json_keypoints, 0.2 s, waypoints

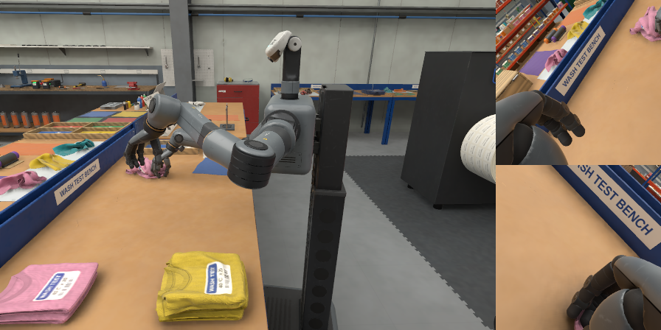R 679 -234 16, 1 0 -100, 89 46 0, 15, tips 17 32 123, 25 63 125, 6 64 124, -13 40 66. L 488 258 263, 0 0 -100, -94 34 0, 62, tips 17 -7 123, 27 -86 125, 6 -87 125, -16 -86 121. Base. Camera 29 1125 606, 14 -93 -35, -99 -15 1
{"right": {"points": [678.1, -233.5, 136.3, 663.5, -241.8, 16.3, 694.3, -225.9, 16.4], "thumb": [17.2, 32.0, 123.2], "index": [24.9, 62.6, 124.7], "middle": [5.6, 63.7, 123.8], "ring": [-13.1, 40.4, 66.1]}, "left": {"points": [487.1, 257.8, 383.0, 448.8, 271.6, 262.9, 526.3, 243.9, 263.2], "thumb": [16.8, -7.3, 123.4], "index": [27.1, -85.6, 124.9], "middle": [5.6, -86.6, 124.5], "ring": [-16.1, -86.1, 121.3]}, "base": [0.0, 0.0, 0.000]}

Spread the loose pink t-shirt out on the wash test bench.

{"right": {"points": [679.4, -233.2, 135.2, 671.1, -238.2, 15.2, 688.9, -228.9, 15.2], "thumb": [19.2, 53.0, 116.2], "index": [23.9, 51.6, 121.7], "middle": [5.6, 53.7, 120.8], "ring": [-13.1, 40.3, 63.6]}, "left": {"points": [487.6, 257.7, 382.8, 449.1, 271.5, 262.7, 526.9, 243.7, 262.9], "thumb": [16.9, -6.9, 123.2], "index": [27.1, -85.0, 124.8], "middle": [5.6, -86.4, 124.5], "ring": [-16.3, -86.0, 121.3]}}
